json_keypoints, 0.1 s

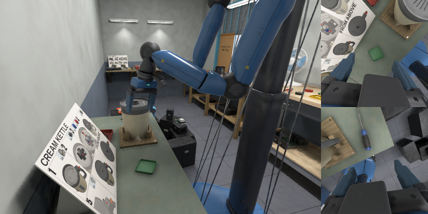R 442 -400 236, 0 0 -100, -13 -99 0, 94. L 493 81 262, 21 -6 -98, -83 -54 -14, 93. Base. Camera 480 739 507, -10 -93 -35, -99 11 1
{"right": {"points": [442.1, -400.5, 356.4, 450.2, -343.6, 236.7, 434.8, -456.5, 236.2]}, "left": {"points": [468.1, 88.3, 379.5, 445.7, 51.0, 254.2, 539.6, 111.8, 270.3]}, "base": [0.0, 0.0, 0.000]}

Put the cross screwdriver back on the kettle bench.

{"done": true}
